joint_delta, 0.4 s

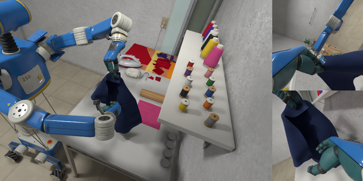R joints 88 34 -50 28 131 -99 -2, 645 -81 327, -71 47 -52, 63 76 -17, 61, tips 15 9 124, 21 85 125, 4 85 126. L joints 115 26 -55 26 117 -88 -69, 665 -34 496, 36 -14 -92, 17 98 -8, 0, tips 16 -37 126, 22 -51 126, 4 -49 125. Torso joints 542. Base. Camera 843 -543 917, -10 73 -68, 94 29 16

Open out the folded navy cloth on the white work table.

R499500500501500501500499t500500500i500499500m500500500 Lt501478492i498513495m500505497 B500500500
